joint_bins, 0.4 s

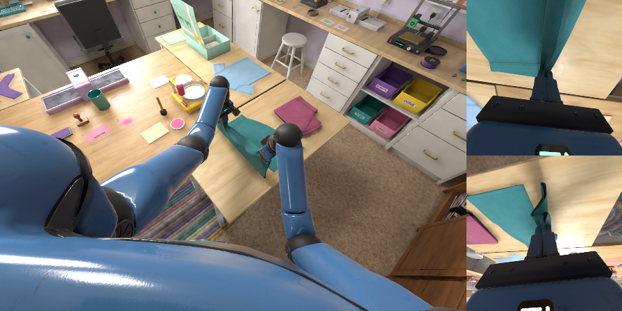R joints -27 18 109 5 -108 -28, 513 25 192, 25 22 -94, -83 55 -9, 6. L joints 5 44 52 2 -94 50, 686 260 119, 4 -3 -100, -82 58 -5, 4. Torso joints 673. Base. Head 18 58. Camera 96 21 825, 50 16 -85, 31 -95 0

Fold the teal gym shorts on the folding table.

140 132 122 135 134 116 20 125 139 108 127 136 136 3 128 128 128 128 128 128
